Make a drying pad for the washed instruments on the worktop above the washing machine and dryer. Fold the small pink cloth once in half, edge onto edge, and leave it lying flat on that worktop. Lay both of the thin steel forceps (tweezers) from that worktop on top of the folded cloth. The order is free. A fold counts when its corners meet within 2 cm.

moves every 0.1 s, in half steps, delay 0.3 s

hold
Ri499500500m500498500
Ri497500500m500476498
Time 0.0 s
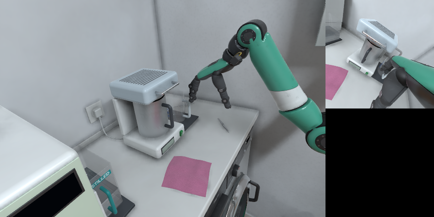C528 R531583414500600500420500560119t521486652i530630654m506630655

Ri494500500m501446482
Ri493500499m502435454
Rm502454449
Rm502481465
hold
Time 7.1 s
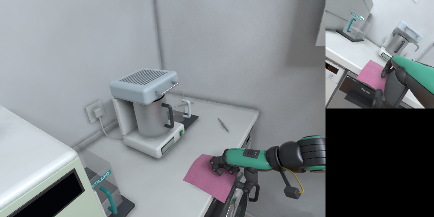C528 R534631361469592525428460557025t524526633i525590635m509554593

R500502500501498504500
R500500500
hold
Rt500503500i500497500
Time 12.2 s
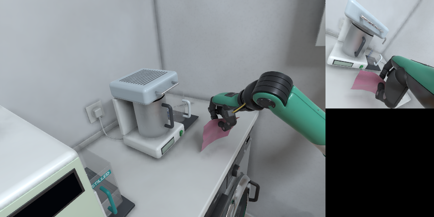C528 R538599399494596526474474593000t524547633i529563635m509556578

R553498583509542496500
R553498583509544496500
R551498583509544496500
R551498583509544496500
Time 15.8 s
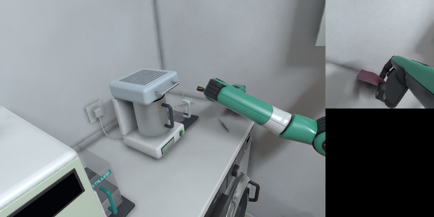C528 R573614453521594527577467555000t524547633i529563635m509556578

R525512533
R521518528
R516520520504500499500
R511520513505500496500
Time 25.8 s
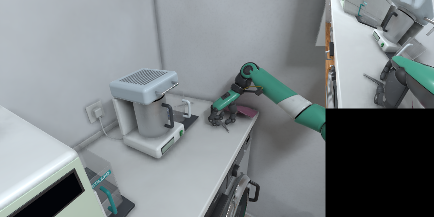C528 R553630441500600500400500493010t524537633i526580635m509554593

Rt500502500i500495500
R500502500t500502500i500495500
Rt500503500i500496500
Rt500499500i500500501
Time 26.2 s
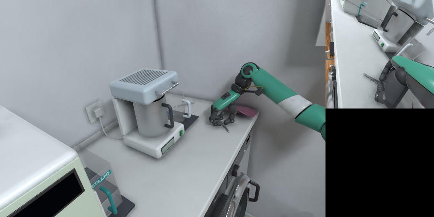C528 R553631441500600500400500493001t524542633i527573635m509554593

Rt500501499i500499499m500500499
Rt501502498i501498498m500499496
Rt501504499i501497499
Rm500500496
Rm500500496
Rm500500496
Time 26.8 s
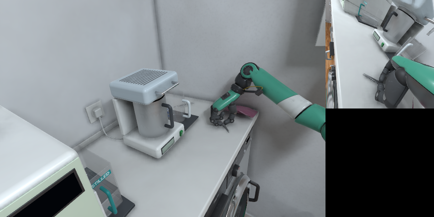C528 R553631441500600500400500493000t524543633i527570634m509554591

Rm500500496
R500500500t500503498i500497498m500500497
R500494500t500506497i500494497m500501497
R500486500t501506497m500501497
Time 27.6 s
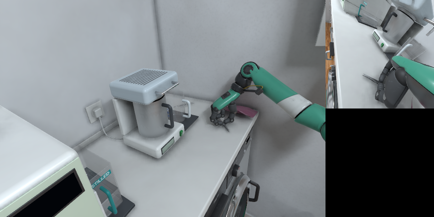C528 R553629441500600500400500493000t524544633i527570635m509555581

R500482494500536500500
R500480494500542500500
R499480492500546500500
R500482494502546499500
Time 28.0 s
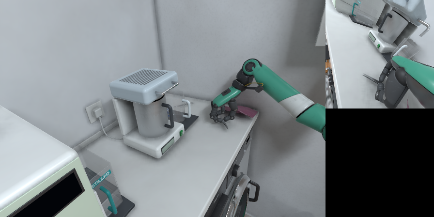C528 R553625440500600500400500505000t524544633i527570635m509556579

R502486495503544501500
R502490495506542504500
R500494496508542505500
R501496497508544505500
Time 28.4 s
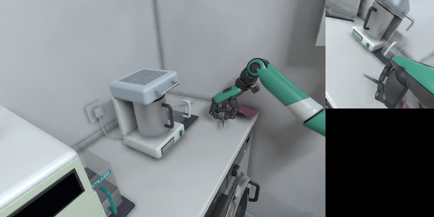C528 R553621439500600500408500538000t524544633i527570635m509556579

R503496497508544505500
R502498495511542507500
R502500495511542507500
R503498497508544505500
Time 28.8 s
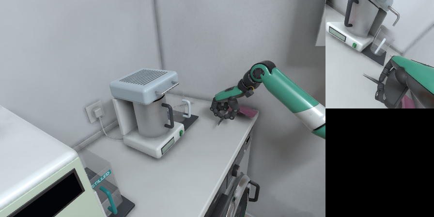C528 R553619438497600505429494570000t524544633i527570635m509556579

R503498497508544505500
R501500497508542505500
R501502497508542505500
R504502499508544505500
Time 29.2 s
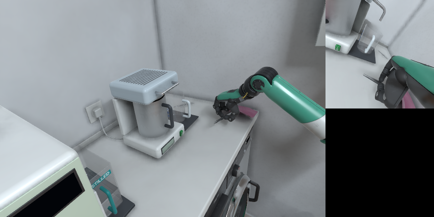C528 R554619438495599513452486587000t524544633i527570635m509556579

R504502499508544505500
R502500499510544505500
R502502499510542503500
R502504499511542500500
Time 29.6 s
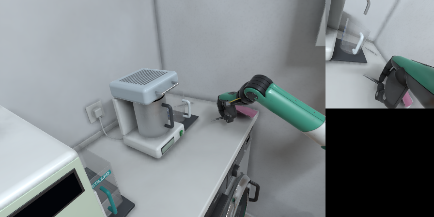C528 R554619438496598521484479596000t524544633i527570635m509556579

R503506501513542495500
R503508503515540488500
R504510505516540485500
R504510505517540487500
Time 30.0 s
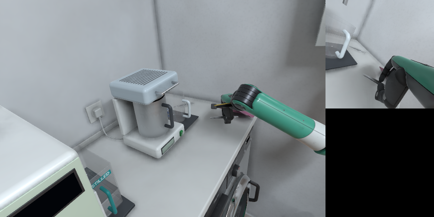C528 R555619438502595531521470593000t524544633i527570635m509556579

R505512507515540488500
R505512509514540486500
R505510507513532489500
R504506505510524492500
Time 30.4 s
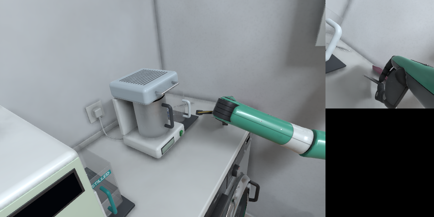C528 R557621439521590539545456578000t524544633i527570635m509556579

hold
R501500502499504498500
R500500500
R498500501
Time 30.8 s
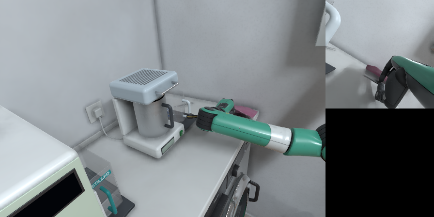C528 R559623441536584541556446562000t524544633i527570635m509556579

R501500502
R510502509
R518504519502500499500
R522502524
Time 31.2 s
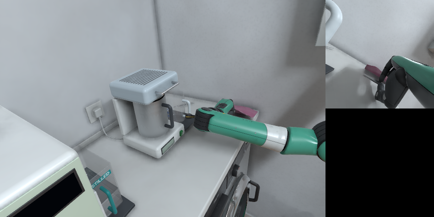C528 R559623441537584540557445561000t524544633i527570635m509556579

R522500524502500499500
R521498522
R520496520
R521492522
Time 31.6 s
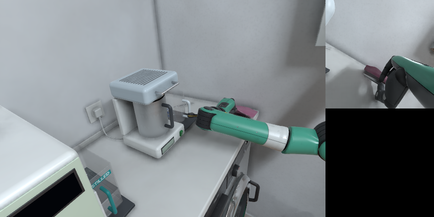C528 R563624445538583540557445561000t524544633i527570635m509556579

R521490522
R520488518
R518486519
R518486519
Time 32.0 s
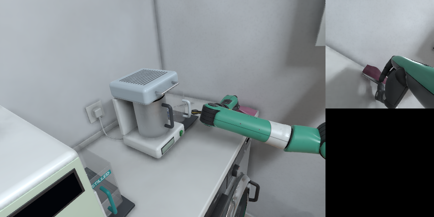C528 R567623449538583541557445561000t524544633i527570635m509556579

R515490516
R510494509
hold
hold
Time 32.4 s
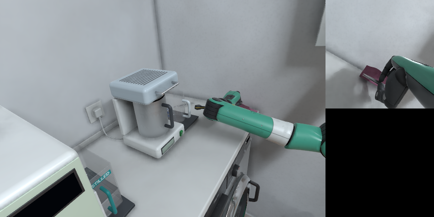C528 R571620454538583541557445561000t524544633i527570635m509556579

hold
R507498508
R516496513498498501500
R519494516496498501500
R520494518497498503500
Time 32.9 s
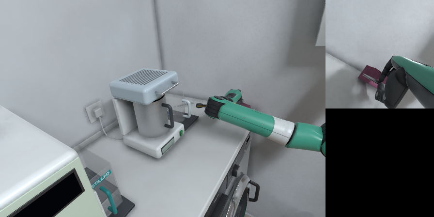C528 R573619455538583541557444561000t524544633i527570635m509556579

R520496518
R520500518498498501500
R517504517498500501500
R517508517499500503500
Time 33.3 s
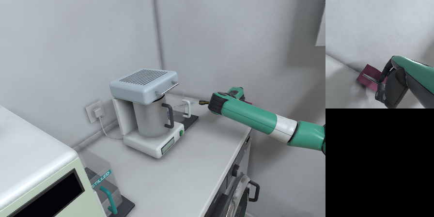C528 R576618458536584540557446563000t524544633i527570635m509556578

R516512515498500505500
R516516513494500507500
R513516512492500507500
R510516509492500507500
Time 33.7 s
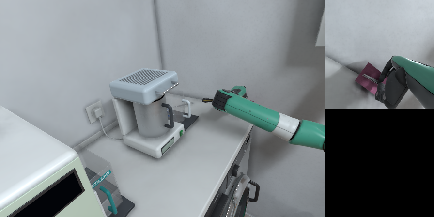C528 R580619462535585538557448564000t524544633i527570635m509556578

R506510504493500505500
hold
hold
hold
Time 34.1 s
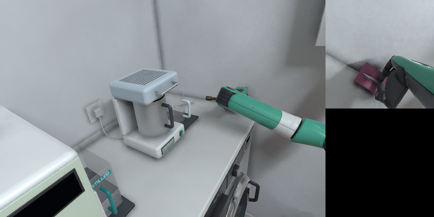C528 R583623465530589534560455566000t524544633i527570635m509556578

hold
R500504500494500507500
R499510498486500514500
R497512499481500518500
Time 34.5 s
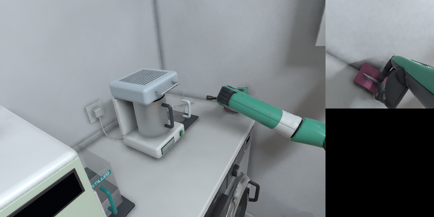C528 R583623465529590532560456567000t524544633i527570635m509556578

R497514499477500519500
R496512495479498519500
R493510494481498518500
R493508492482498515500
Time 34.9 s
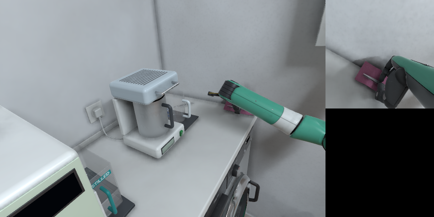C528 R583626464520596522564471571000t524544633i527570635m509556578

R493508492482498515500
R493508492483500513500
R493508494487500511500
hold
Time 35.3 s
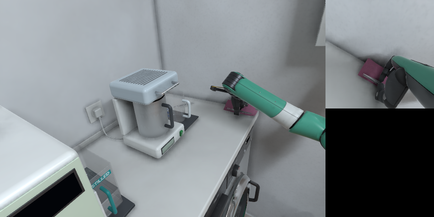C528 R580629462505600506565492575000t524544633i527570635m509556578

hold
R500500500498500501500
hold
hold
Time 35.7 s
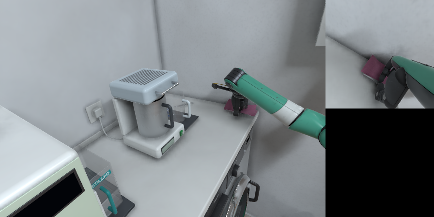C528 R579630461500600501566499576000t524544633i527570635m509556578

hold
R501494502509498495500
R503490501515498488500
R503488503519498482500
R504490505523498481500
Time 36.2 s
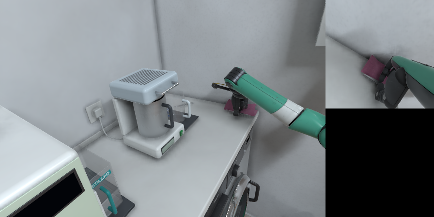C528 R579630461501600501565499576000t524544633i527570635m509556578

R507490508522498483500
R511494511520500484500
R509498514518500485500
R509498514516500485500
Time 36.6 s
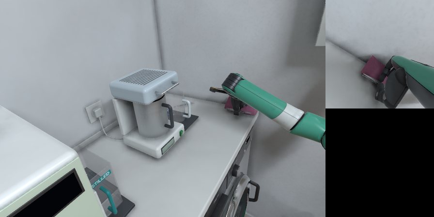C528 R580628462512598514563482575000t524544633i527570635m509556578

R509500512515500488500
R508504510514500491500
R507508508508500493500
R505508507505500496500
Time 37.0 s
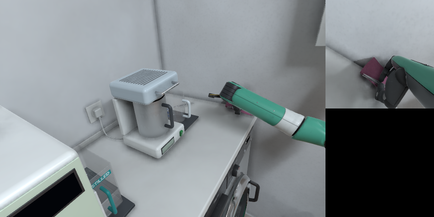C528 R583626466524593528559463571000t524544633i527570635m509556578

hold
hold
R500504500
hold
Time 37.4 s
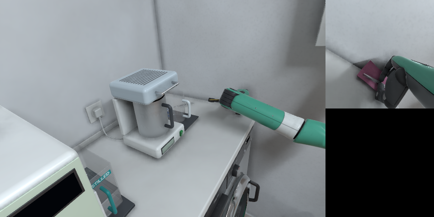C528 R585627468528590533558456569000t524544633i527570635m509556578

hold
hold
R499504496495500504500
R493506494490500508500
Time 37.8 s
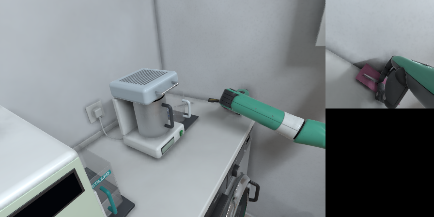C528 R585627468528590533558456569000t524545632i527570635m509556578

R491504493488500509500
R488504492490500508500
R488502490492500507500
R488500490492500507500
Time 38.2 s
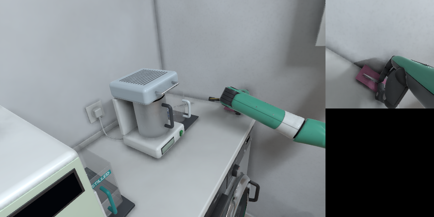C528 R584628467525592530559461571000t524545632i527570635m509556578

R488500492491500505500
R488500492491500505500
R493500494
hold
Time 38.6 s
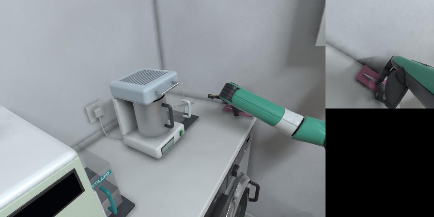C528 R581629464519596523561471573000t524545633i527570635m509556578

hold
R492500497494500507500
R486500492487500511500
R486500490483500513500
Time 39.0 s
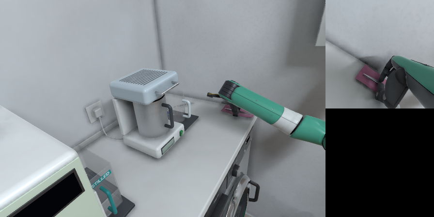C528 R580629463517597520562474574000t524545633i527570635m509556578

R484502491483500513500
R486502490483500513500
R488502492487500511500
R492500495492500507500
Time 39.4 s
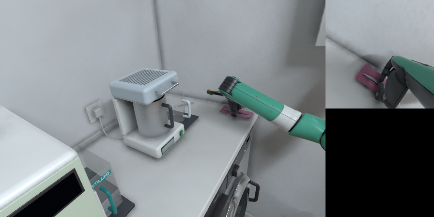C528 R577629461510599512563484576000t524545633i527570635m509556578

hold
hold
hold
Rt501505498i501495498m500500501
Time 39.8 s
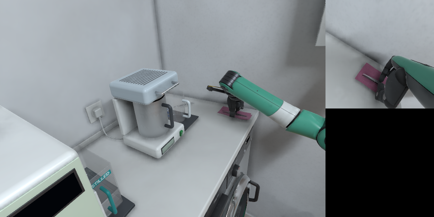C528 R574630459503600503564496577000t524545633i527570635m509556578

Rt500500499i500501499m500499506
Rt500494501i499507500m500501509
Rt500492501i499510500m500499511
Rm500499509
hold
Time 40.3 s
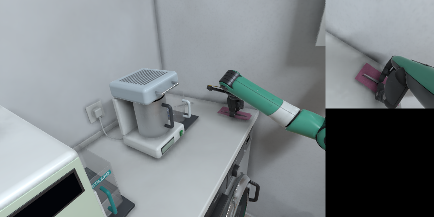C528 R574630459502600502564497577000t524544632i527570635m509555581

hold
hold
hold
R500498500
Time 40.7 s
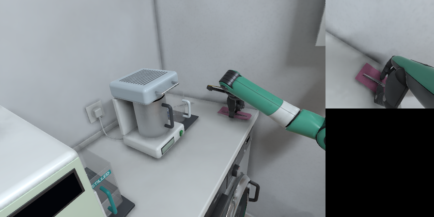C528 R574630459502600502564497577009t524537633i526580635m509554593

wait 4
R500494500
R500486500
R498480501
R493478505501496502500
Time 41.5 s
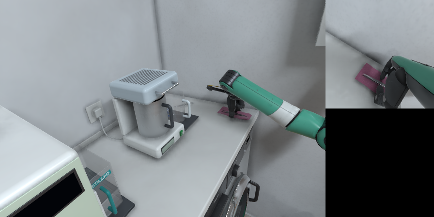C528 R574630459502600502564497577010t524537633i526580635m509554593

R493482505
hold
R498498501
hold
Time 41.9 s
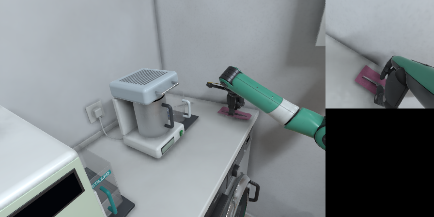C528 R573626460502600503563497578010t524537633i526580635m509554593

hold
R489490506501494502500
R477478513500488504500
R464468522500482506500
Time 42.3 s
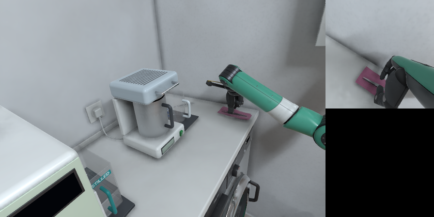C528 R573625460501600503563497578010t524537633i526580635m509554593

R450462532502478510500
R439468538502474510500
R435476544502470510500
R430486548502468512500
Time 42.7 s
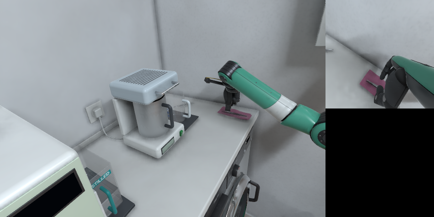C528 R568620463498600503556498583010t524537633i526580635m509554593

R429494550502468512500
R427498551504468511500
R426498554504468511500
R426498554505468513500
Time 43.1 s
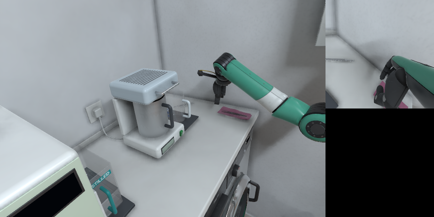C528 R551615474489599502533501594010t524537633i526580635m509554593

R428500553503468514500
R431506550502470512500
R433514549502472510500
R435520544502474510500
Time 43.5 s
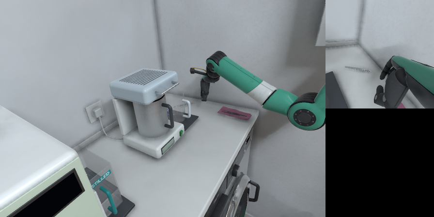C528 R536614484483599501512501599010t524537633i526580635m509554593

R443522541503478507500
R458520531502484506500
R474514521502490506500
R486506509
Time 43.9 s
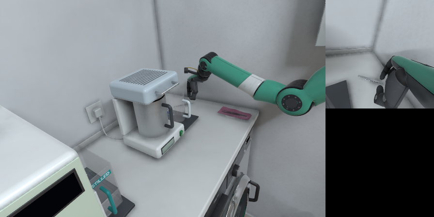C528 R521617495477597496490501600010t524537633i526580635m509554593

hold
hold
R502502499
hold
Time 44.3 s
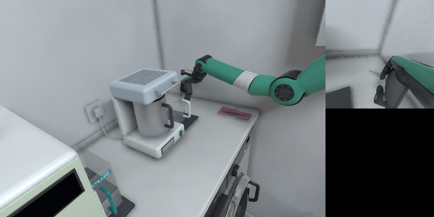C528 R514620500475597495482500598010t524537633i526580635m509554593

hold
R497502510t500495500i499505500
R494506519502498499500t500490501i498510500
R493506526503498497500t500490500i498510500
